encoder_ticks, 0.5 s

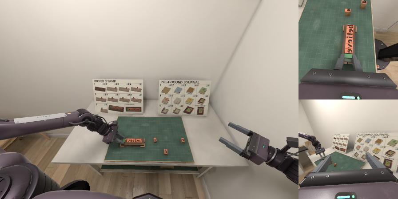R joints -32 64 22 116 -27 38 -124, 467 -235 1075, 51 86 -8, 86 -51 -5, 110. L joints 82 86 -115 110 -38 17 -142, 383 290 852, 15 -55 -82, -96 -28 1, 25. Torso joints 756. Base. Camera 133 25 1476, 72 23 -65, 30 -95 0
1688,2773,2295,3370,1737,2475,635,110,2981,3029,737,3304,1618,2237,435,25,756,0,0,2048

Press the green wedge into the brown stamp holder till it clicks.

1686,2772,2298,3372,1736,2475,635,110,2983,3035,741,3311,1615,2233,434,0,756,0,0,2048
